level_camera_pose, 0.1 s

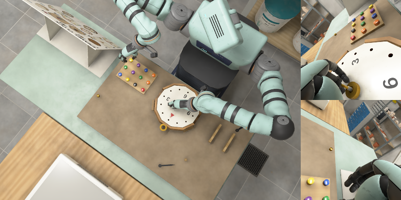R -80 1147 482, 0 100 0, -97 0 -26, 24, tips 12 21 105, 18 57 105, 3 58 106. L 149 1246 281, 1 100 0, 100 -1 -7, 25, tips 14 -14 90, 13 -65 91, 5 -36 60. Base. Camera 1289, 1 97 24, 100 -1 0
R480787370500600500403500474024t500500500i500500500m500500500 L537812320501600500600499493025t500500500i500500500m500500500 B500500500

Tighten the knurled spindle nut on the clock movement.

R480787371500600500403500474024m501500500 L538811320500600500594500533025t500501500m500500501
